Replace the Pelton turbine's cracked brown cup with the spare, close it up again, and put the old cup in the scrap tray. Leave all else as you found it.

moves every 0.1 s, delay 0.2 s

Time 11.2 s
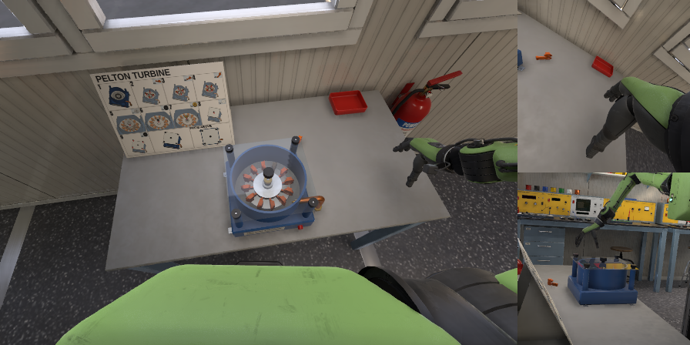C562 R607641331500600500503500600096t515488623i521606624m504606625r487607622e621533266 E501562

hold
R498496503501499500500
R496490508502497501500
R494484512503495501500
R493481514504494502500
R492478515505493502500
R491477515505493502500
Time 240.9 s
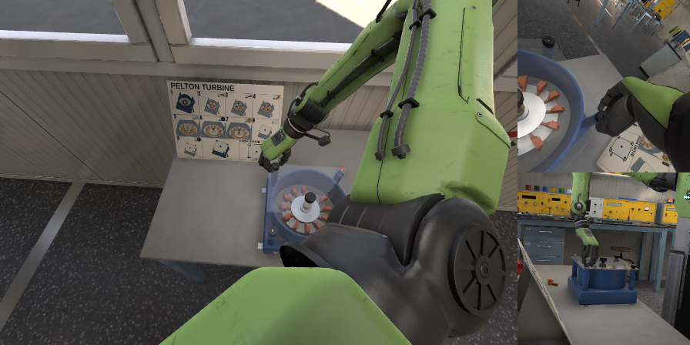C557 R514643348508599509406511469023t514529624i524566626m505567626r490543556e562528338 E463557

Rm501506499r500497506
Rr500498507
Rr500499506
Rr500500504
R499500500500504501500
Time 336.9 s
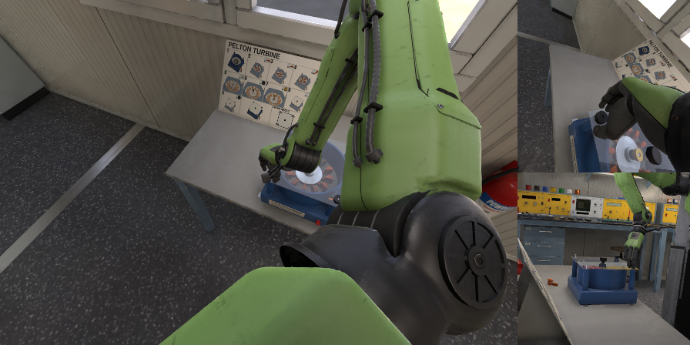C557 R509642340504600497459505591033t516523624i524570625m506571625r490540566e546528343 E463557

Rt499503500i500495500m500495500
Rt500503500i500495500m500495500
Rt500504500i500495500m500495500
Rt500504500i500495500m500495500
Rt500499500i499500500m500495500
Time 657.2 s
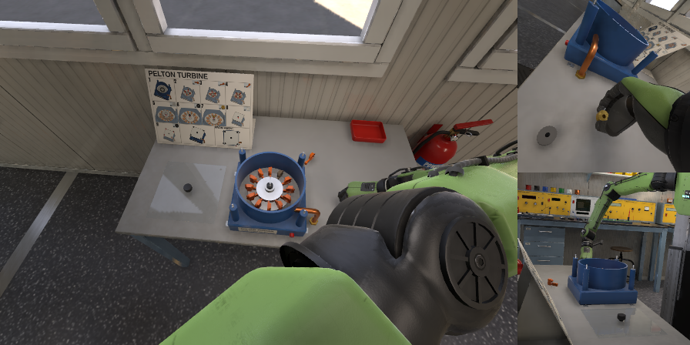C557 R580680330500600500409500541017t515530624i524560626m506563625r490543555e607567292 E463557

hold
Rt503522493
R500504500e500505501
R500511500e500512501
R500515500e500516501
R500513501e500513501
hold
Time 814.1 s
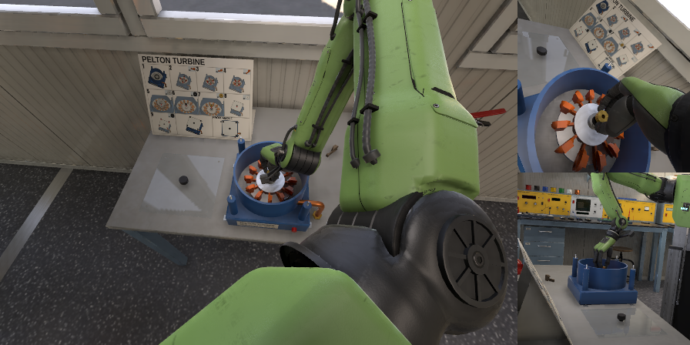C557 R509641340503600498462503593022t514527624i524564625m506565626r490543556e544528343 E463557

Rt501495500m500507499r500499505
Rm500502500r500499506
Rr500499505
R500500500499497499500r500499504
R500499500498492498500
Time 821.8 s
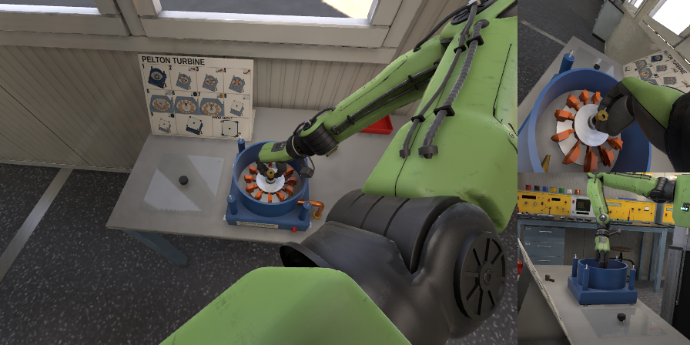C557 R509641340501600500410501544017t516530624i523562625m505562625r490543556e580537329 E463557

R500498501496517499500
R499499501496517497500t500521493m501490496
R499499501497516496500
R499499500499516495500
R499499500500516495500
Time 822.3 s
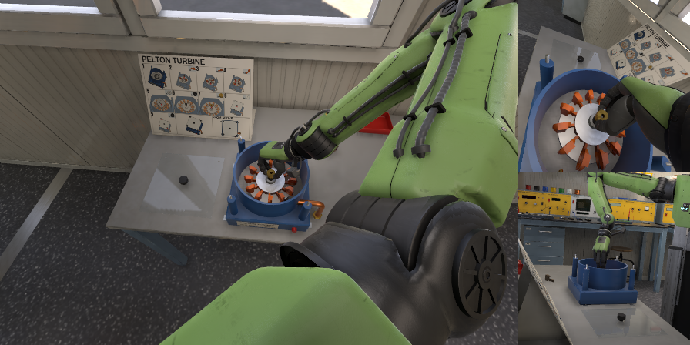C557 R509641340502600492428506569017t516530624i524563625m506562625r490543556e573533333 E463557

R499499500502515496500
R499500500503514498500
R499501500504514499500
R499501499504514500500
R499502499504513502500
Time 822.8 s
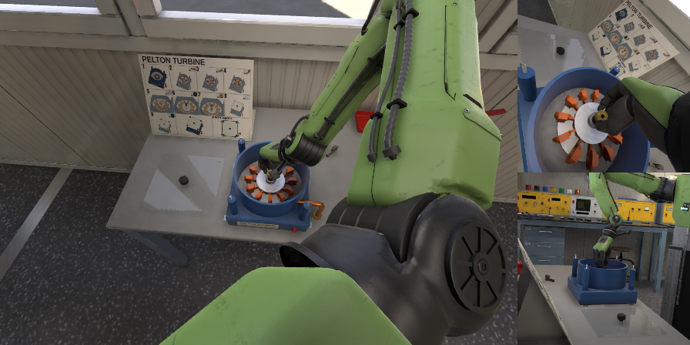C557 R509641340505600494450507586017t516530624i524563625m507563625r490543556e553528341 E463557

R500502500503509502500
R500501500501504501500
R500501500
R500501500500500500500
hold
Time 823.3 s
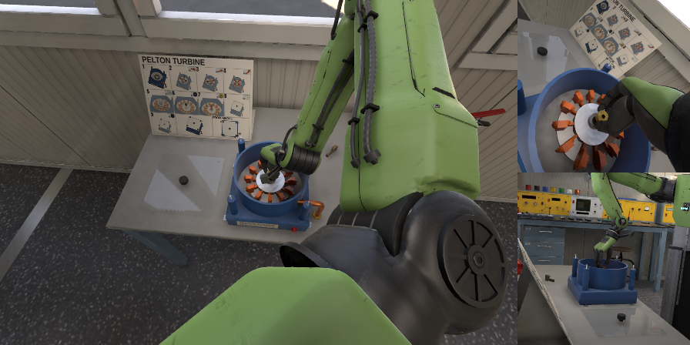C557 R508641340502600498462503593017t514530624i524562625m507563625r490543556e545528343 E463557

hold
Rt502511497i499496499m500494498
Rt501500500i500500501m500499500
Rt500498500i500502500m500501500
Rt500498500i500503500m500503500
Rt500497500i500504500m500504500
Rt500493500i500508500m500508500r500499502
Rt501492500i500508500m500509500r500499505
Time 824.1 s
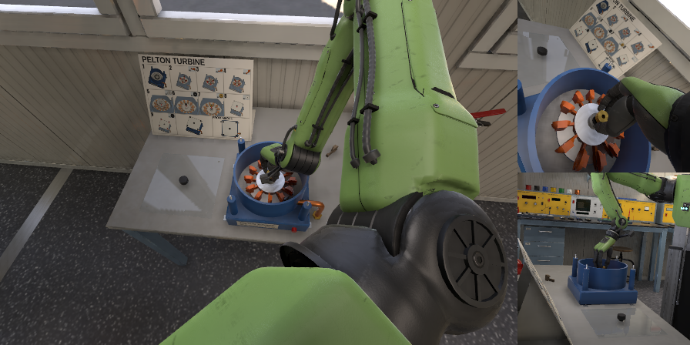C557 R509642340503600498462503593024t514527624i524565626m507566626r490543556e544528343 E463557

Ri500506500m500506500r500499505
R500500500i500503500r500499506
Rr500499505
Rr500499504
hold
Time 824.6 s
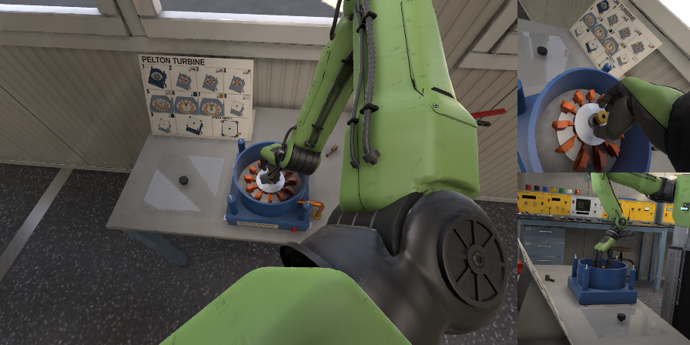C557 R509642340503600498462503593040t514519624i524574626m507574626r490541563e544528343 E463557

R500500500500497499500r500500501
R500499500498492498500r500500501
R500499501497489499500
R500498501496487500500
R500499500497486500500
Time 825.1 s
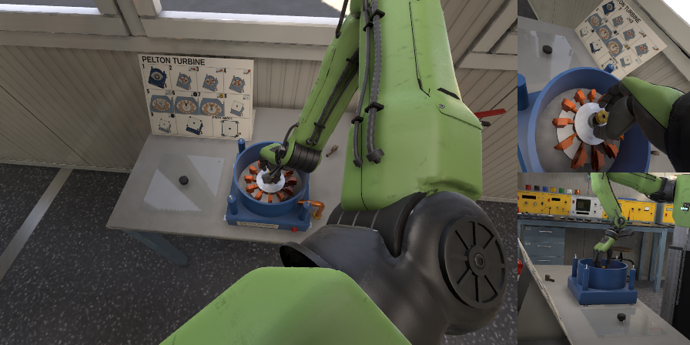C557 R509641340505600495454506589040t514519624i524574626m507574626r490540566e550528342 E463557

R500499500497485501500
R500499500498485503500
R501499500499485505500
R502500499501484505500
R501501499503484504500
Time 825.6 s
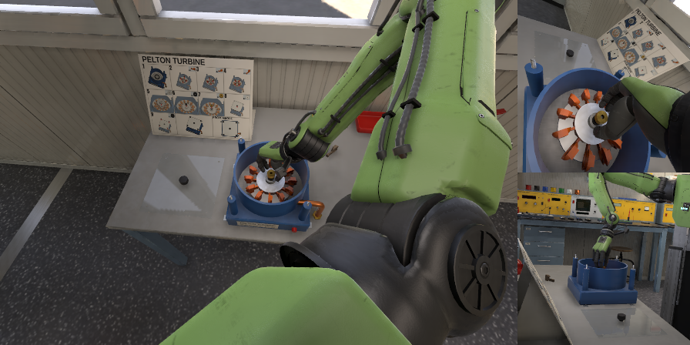C557 R509641340503600492432508573040t514519624i524574626m507574626r490540566e569531336 E463557

R500501499504484503500
R499501499504483502500
R499501499504483501500
R500502499504483499500
R499502500503483499500
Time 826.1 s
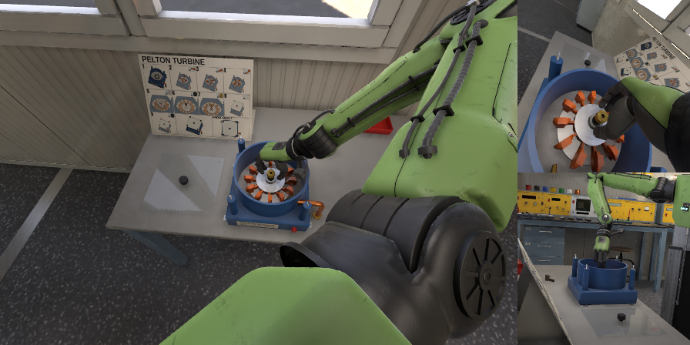C557 R509641340500600499413501549040t514519624i524574626m507574626r490540566e581537329 E463557

R499502501501482500500
R499501501498482501500
R501500500497482501500
R501498500498483501500
R500498500500483500500
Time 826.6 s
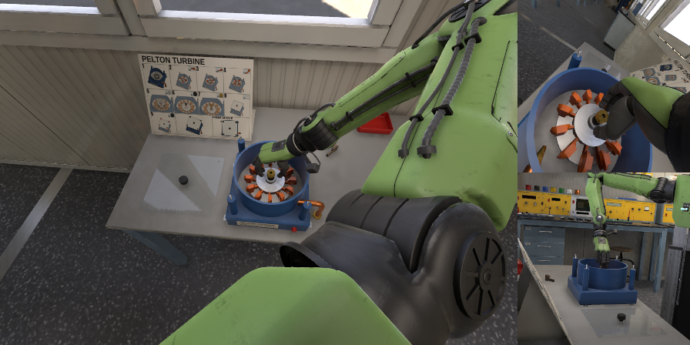C557 R509642340500600499402500518040t514519624i524574626m507574626r490540566e578535331 E463557

R500498499501483498500
R499498499502482498500
R499499499503482498500
R500499500503483498500
R500500500503483497500
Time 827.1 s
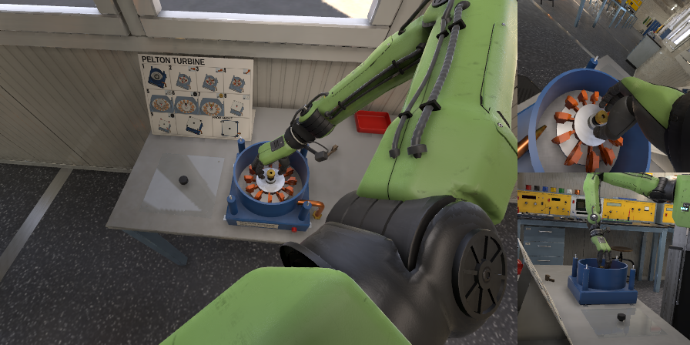C557 R510641339502600502401502485040t514519624i524574626m507574626r490540566e571531334 E463557

R500500499503484497500
R499500499502484498500
R499500500501484498500
R500500500501484498500
R500500500501485498500
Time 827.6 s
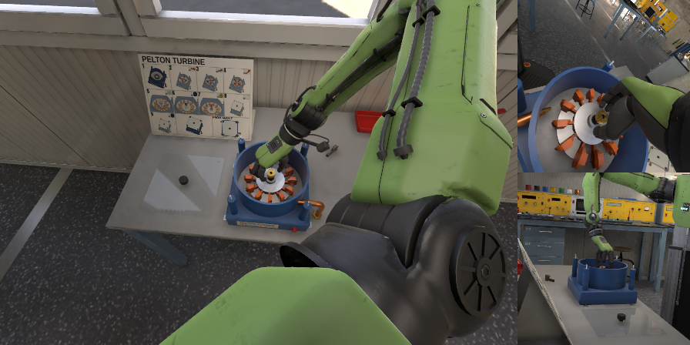C557 R510641339504600507410507457040t514519624i524574626m507574626r490540566e561527338 E463557

R500500499501486498500
R500500500500486498500
R500500500499486498500
R500500500499487499500
R500500500500491500500
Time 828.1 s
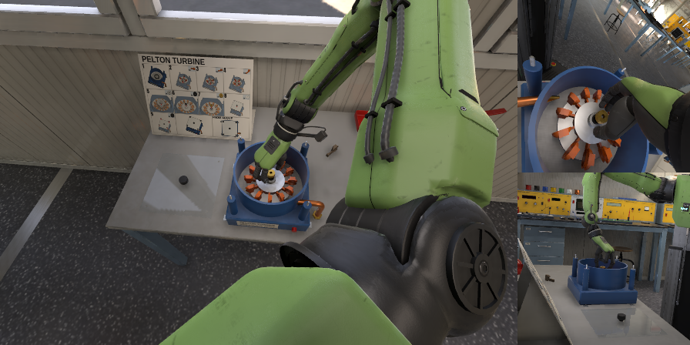C557 R510641339505599509425510434040t514519624i524574626m507574626r490540566e550524341 E463557

R500500500500496500500
hold
hold
Rt501505500i500494500m500494500
hold
Rt500505500i500494500m500494500
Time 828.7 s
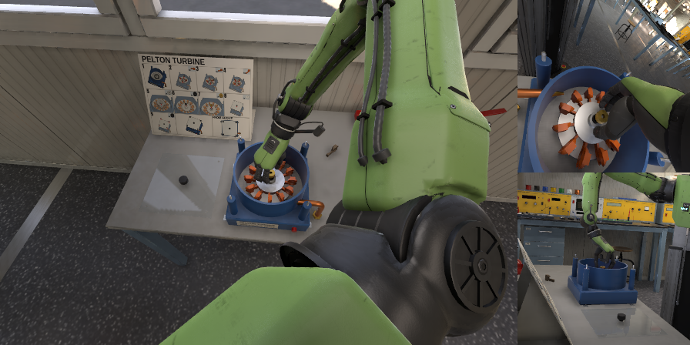C557 R510641340505599509431510428040t515519624i524574626m507574626r490540566e547524341 E463557

Rt500505500i500494500m500494500
Rt500504500i500494500m500494500
Rt500504500i500494500m500494500
R500500500t500505500i500499499m500500499
Rt500505500i500500499
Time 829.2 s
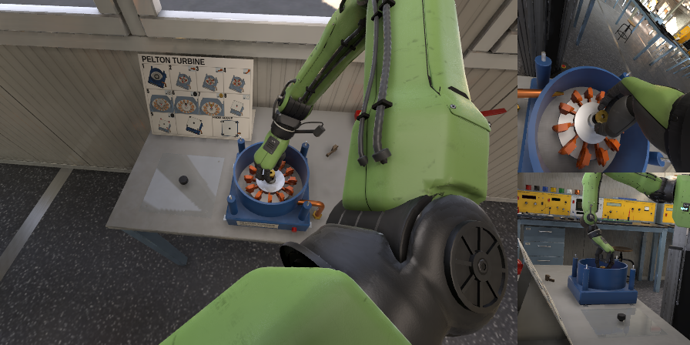C557 R510641339505599509431510428023t515527625i524564626m507565626r490540566e547524341 E463557

Rt500503499i499496499m500495498
Rt501510497i499491498m499490497r500500498
Rt501513495i498488497m499488496r500500497
Rt501516495m499489496
R500500500500502500500t502518494i498489497m500489496r500500497
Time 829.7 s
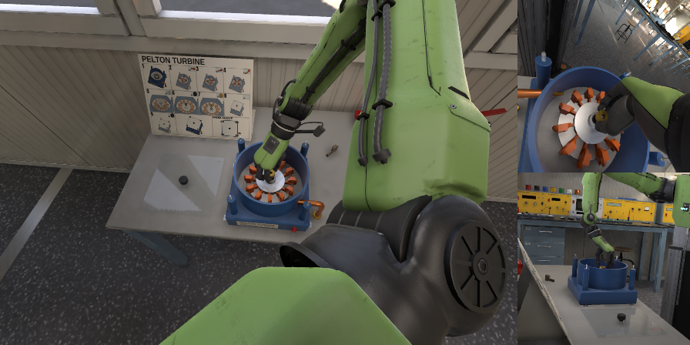C557 R510641339505599509431510429019t515530624i524562625m506564625r490540565e548524341 E463557

R500500501501507500500t502520493i498488496r500500497
R500499501501512501500
R500499500501514501500m499488495r500500497
R500499500500514501500
R500499501500515501500r500501497
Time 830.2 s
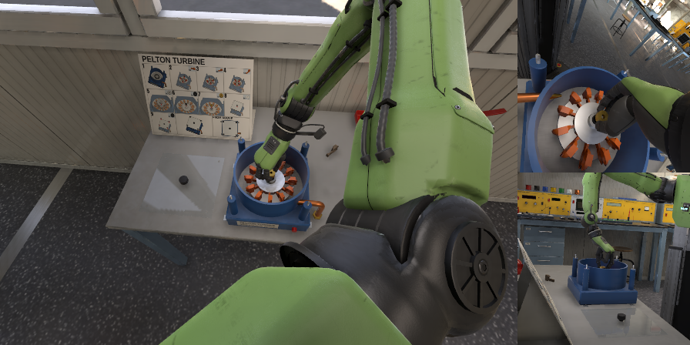C557 R510641339505599509423510437017t514530624i524561626m506563626r490540561e553525340 E463557

R500499501500515502500
R500499501500516502500
R500499501499516502500t503519494r500501499
R500499501498517502500
R500499501498517502500
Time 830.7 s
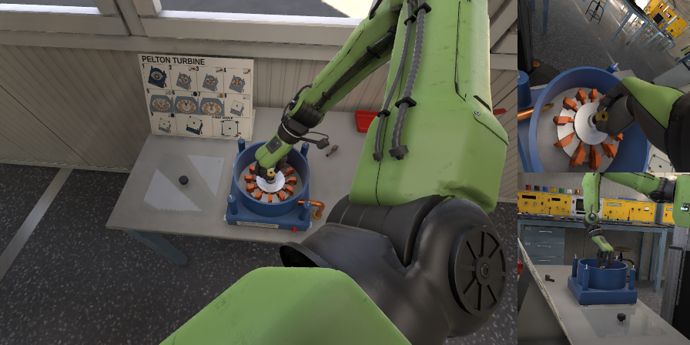C557 R510641339505600507409507460017t514530624i524561626m506563626r490541557e563527338 E463557

R500500501498517503500r499501499
R500500501498518503500
R500501501497518502500
R500501501497518502500t503516495i498490497m500490496
R500502501497518502500t503518494i498488496m500489495
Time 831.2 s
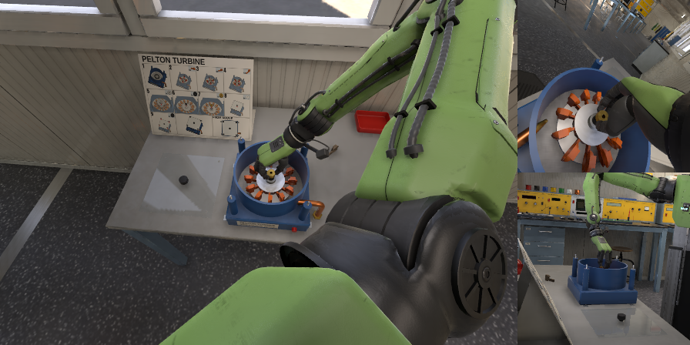C557 R510641339502600502401502486017t514530624i524561626m506563626r489543556e571531334 E463557

R500502501499518501500t503520494
R500502500502518500500
R500502500503518499500m500490496
R501501500502518499500
R501500501500518500500
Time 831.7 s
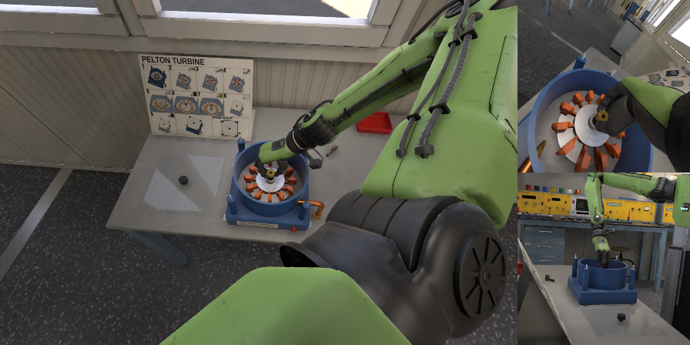C557 R509641340500600500402500522017t515529624i524560625m506562625r489543556e579536331 E463557

R501499501498518500500
R502499501497518500500
R501499501496518500500
R501499501496517500500
R501499501496517498500
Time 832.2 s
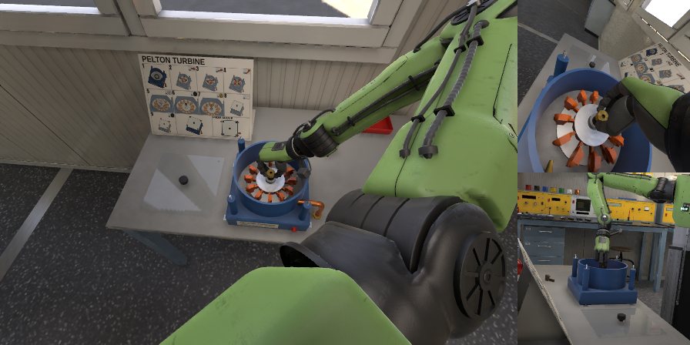C557 R509641340500600498415502552017t515530624i525561626m506563625r489543556e580537330 E463557

R500499501497516496500
R499499501498516495500t502519493i497486495
R499499501500516495500
R499500500502516496500
R499500500503515498500
